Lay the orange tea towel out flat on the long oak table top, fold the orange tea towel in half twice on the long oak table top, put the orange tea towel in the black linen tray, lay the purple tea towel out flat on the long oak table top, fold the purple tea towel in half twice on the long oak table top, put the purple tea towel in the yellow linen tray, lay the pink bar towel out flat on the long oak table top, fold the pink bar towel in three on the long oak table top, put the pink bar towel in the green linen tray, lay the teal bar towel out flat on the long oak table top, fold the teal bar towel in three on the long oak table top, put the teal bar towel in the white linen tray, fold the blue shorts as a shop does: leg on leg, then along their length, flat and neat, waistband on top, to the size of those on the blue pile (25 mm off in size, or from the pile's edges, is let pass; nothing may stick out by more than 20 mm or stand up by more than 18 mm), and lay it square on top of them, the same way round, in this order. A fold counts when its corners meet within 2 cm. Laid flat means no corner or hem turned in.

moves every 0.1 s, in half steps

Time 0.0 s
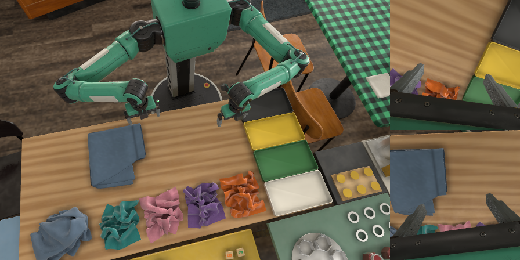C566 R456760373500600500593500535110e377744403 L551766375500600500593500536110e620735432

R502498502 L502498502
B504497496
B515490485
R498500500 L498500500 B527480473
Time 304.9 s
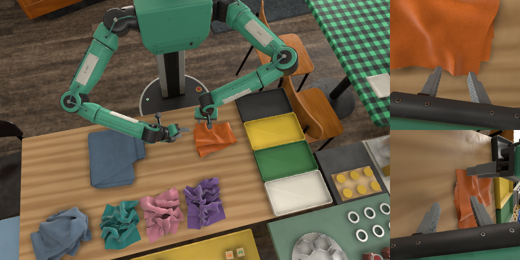C566 R499813381571564531563423514055e375767400 L525819397500600500400500506048e603719422

L502508500
L502518500
L502524500500502500500
L500524498
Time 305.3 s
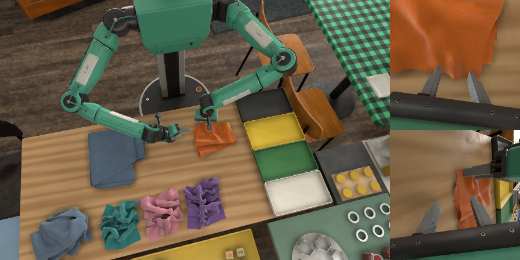C566 R499813381571564531563424514055e375767400 L525823397500600500400500506048e602722422

L500514500
hold
hold
hold
L502502502500500502497
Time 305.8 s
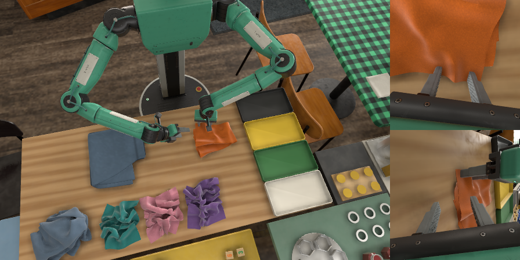C566 R499813381571564531563423514055e375767400 L525824397501600500400501507048e602723421

L500502502500500502496
L500502502500500500497
hold
L500502502500500502497
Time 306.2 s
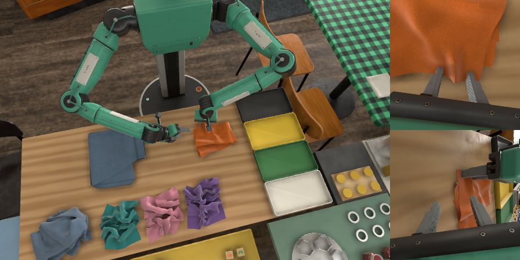C566 R499813381571564531563424514055e375767400 L525824397501600500400501507042e602723421

hold
L500502502500500502497
hold
L500502502500500500497
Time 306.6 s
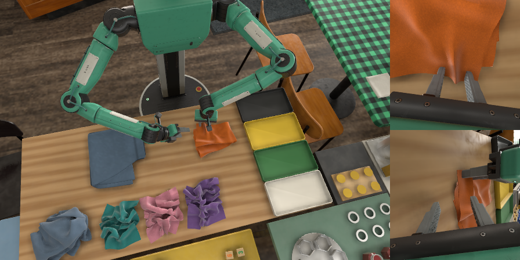C566 R499813381571564531563424514055e375767400 L526824397500600499400500507037e602723421

hold
L500502502502500500497
hold
L500502502500500502497
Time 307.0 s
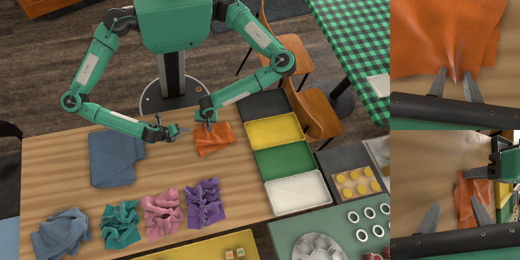C566 R499813381571564531563423514055e375767400 L526824397501600500400501507031e602723421

hold
L500502504500500502497
hold
L500502502500500500497
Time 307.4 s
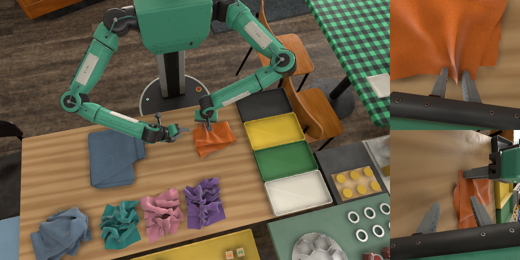C566 R499813381571564531563424514055e375767400 L526824397500600499400500507026e602723421

hold
L500502502500500500497
hold
L500502504502500502497
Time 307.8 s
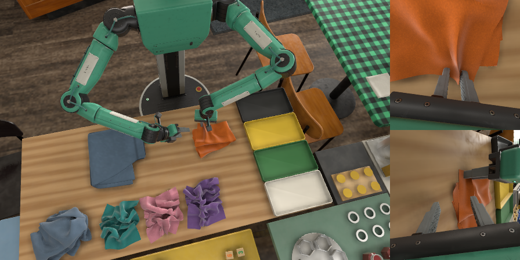C566 R499813381571564531563423514055e375767400 L526824397501600499400501507020e602723421

hold
L500502502500500500497
L500502502500500500500
L500502502500500500497
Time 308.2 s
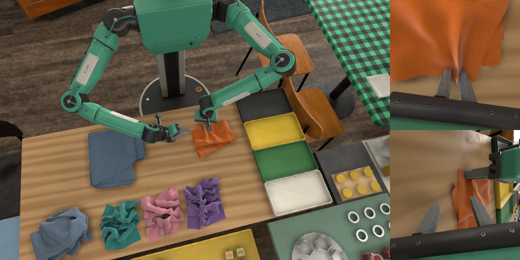C566 R499813381571564531563424514055e375767400 L526824397501600500400501507015e602723421

hold
L500502504500500502497
hold
L500502502500500500497
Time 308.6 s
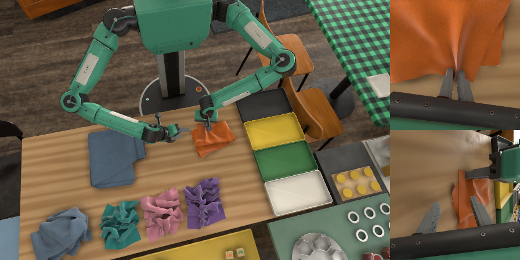C566 R499813381571564531563424514055e375767400 L526824397500600499400500506009e602723422

hold
hold
hold
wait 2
L502502502502500502497
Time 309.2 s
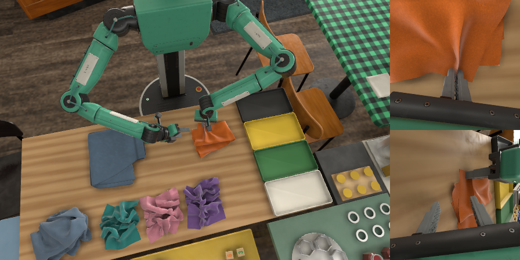C566 R499813381571564531563423514055e375767400 L525824397500600499400501507003e602723421

hold
L502502502500500500500
L500502502500500500504
L500502502500500500500
hold
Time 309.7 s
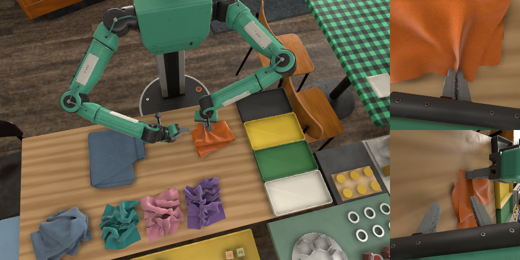C566 R499813381571564531563424514055e375767400 L525824397500600500400500506003e602723421

hold
hold
L510486503
L518470504
L520462502
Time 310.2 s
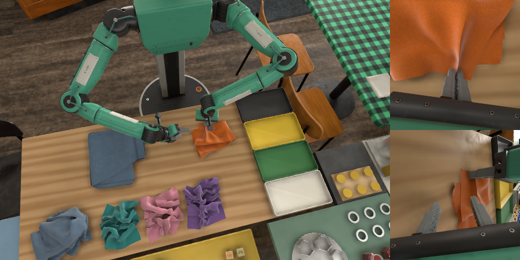C566 R499813381571564531563423514055e375767400 L527821397500600500400500507003e604721423

L518464500500500502500e517474514
L516468498497500514500
L516472498493500525500
L518474498491500533500
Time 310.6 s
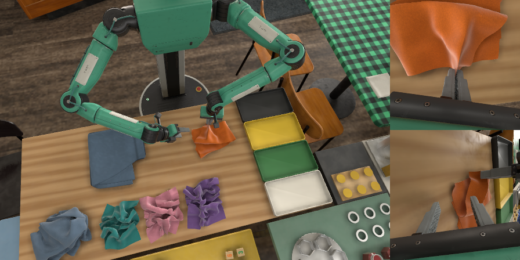C566 R499813381571564531563423514055e375767400 L531815396491600498401491507003e612718430

L519476496493500533500
L512486499496500522500
hold
hold
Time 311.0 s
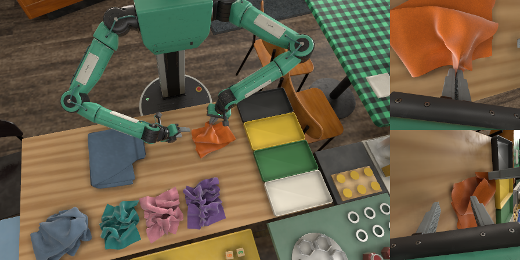C566 R499813381571564531563424514055e375767400 L533812395475597494403475507003e622720439

hold
hold
hold
hold
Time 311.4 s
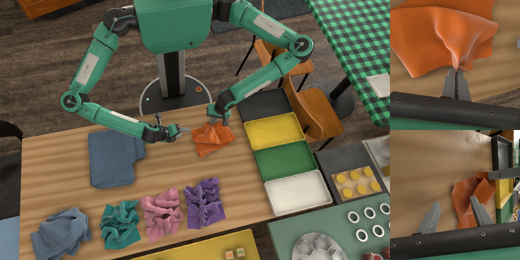C566 R499813381571564531563424514055e375767400 L533812395475597494403475507003e621720439

hold
hold
L490504515503500486500
L481508526507500473500
L475508528507500467500
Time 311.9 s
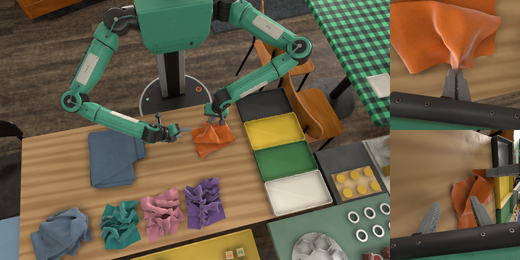C566 R499813381571564531563424514055e375767400 L531813398484599496401485507003e617719434

L480510524507500467500e432480439
L492518517504500478500
L507524511
L513528507
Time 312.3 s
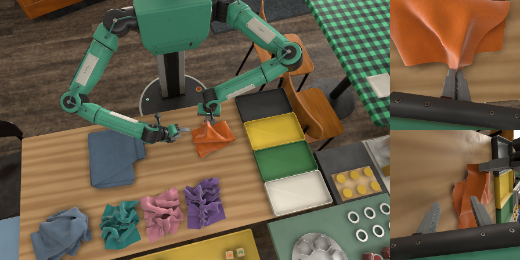C566 R499813381571564531563423514055e375767399 L529817401500600500400500506003e607717426

L514530505
L508524505
L506520505
L504518504
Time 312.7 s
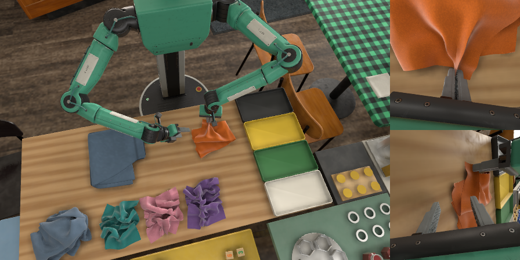C566 R499813381571564531563424514055e375767400 L531822402500600500400500506003e608721426

L504516504
L502510504
hold
hold
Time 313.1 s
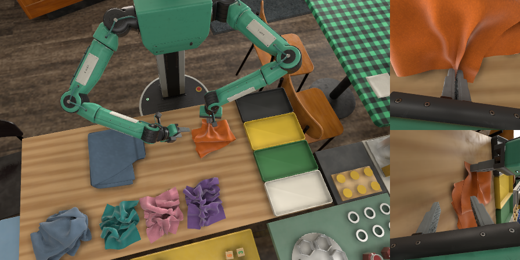C566 R499813381571564531563423514055e375767400 L532824402500600499400500506003e608722426

hold
L502502502502500500540
L502502502502500500540
L502504502500500500540
L502504504500500500528
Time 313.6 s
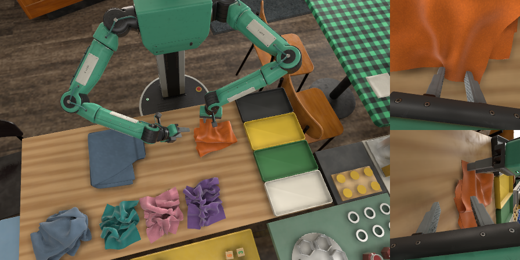C566 R499813381571564531563423514055e375767400 L532824402500600499400500507044e608722426

hold
hold
hold
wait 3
R492492497491504507500 L502488502
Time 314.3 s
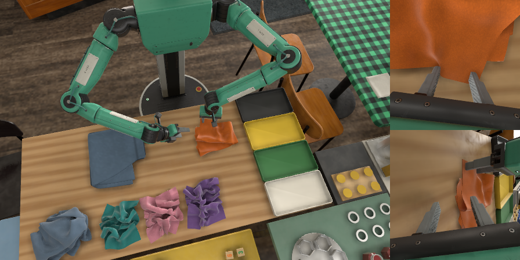C566 R499813381570564530563424514055e375767400 L532824402500600499400500507053e608722426

R484484494484510517500 L502472502e500480502
R481480492482514520500 L500464504
R477480492482512520500 L498464502500502500500
R463482492486508525500 L485468492500508500500
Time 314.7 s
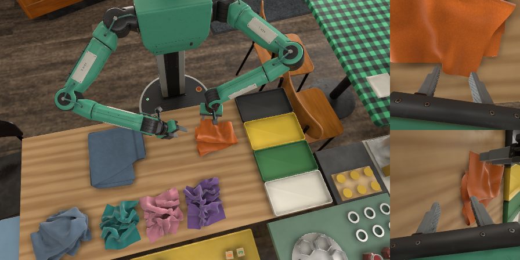C566 R494810379562577515575436518055e372760398 L532817402500600500400500508054e609718427

R448482493489502529500e489454489 L472474483500516500500
R440482492493500529500e489454489 L462476478500520500500
R439480490493500529500e491458491 L458476478500520500500
R441480490493500531500 L460474478500520500500
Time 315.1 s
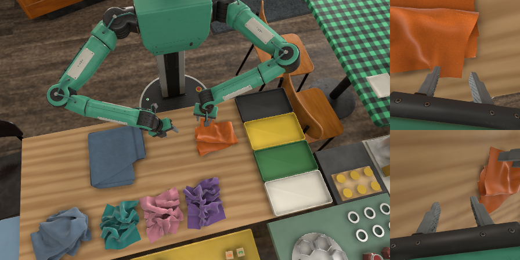C566 R481806377543590510587455520055e368750396 L523812397500600500402500522054e603715423

R444480493493500529500 L464474478500518500500
R466488497496500520500 L477486490500512500500
hold
hold
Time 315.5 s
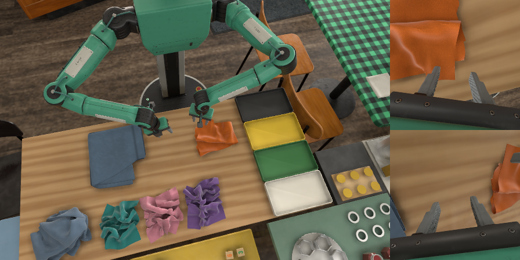C566 R475804376533594508592466521055e368746395 L519810395500600500404500529054e599714420

L502498502
hold
R500498502
L496506502500506500494
L484522498500514500500
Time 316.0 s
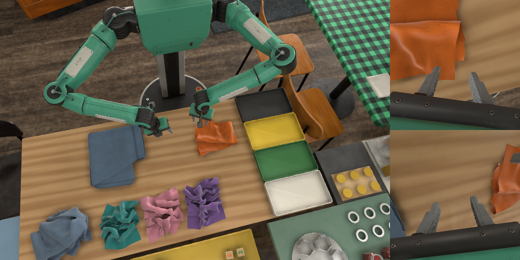C566 R475804376533594508592466521055e368746395 L519810395500600500405500530052e598714420

L477532494500522500500
L473534491500524500494
L480528494498518500500
L490512499498510500494
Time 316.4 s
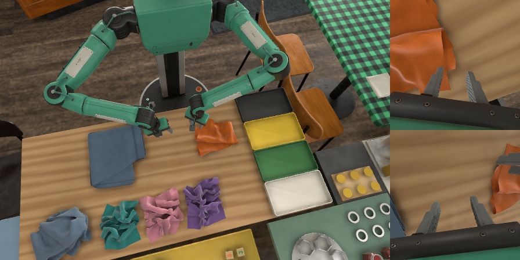C566 R475804376533594508592466521055e368746395 L514817393500600500410500545042e593719416

hold
L502498502500500502494
hold
L502500502500500500496
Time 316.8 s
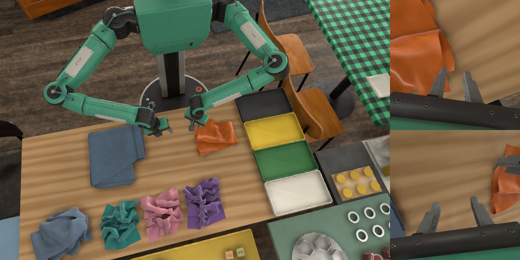C566 R475804376533594508592466521055e368746395 L513818393500600500411500546030e593720416

Le494494497
hold
hold
L498512502
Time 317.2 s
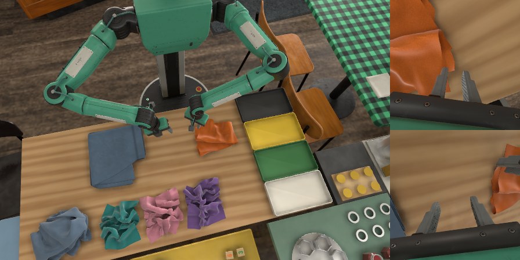C566 R475804376533594508592466521055e368746395 L513818393500600500411500546026e592719416

L498526502
L498532502
L498528500
L498516502
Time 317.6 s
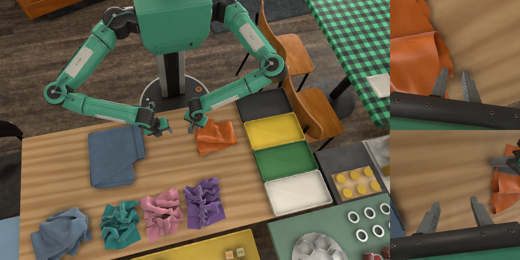C566 R475804376533594508592466521055e368746395 L513824392500600500411500546026e590723415

hold
hold
hold
L502502502500498502497
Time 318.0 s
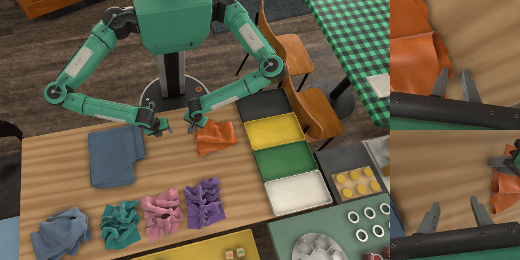C566 R475804376533594508592466521055e368746395 L512824393500600500411500546026e590723414

L502502502500498502496
hold
L500502504500500500497
hold
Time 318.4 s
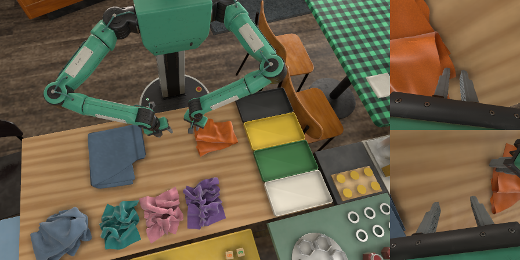C566 R475804376533594508592466521055e368746395 L512824393500600499411500545019e590723415

L500502502500500500497
L502502502
L502500502500500502497
hold
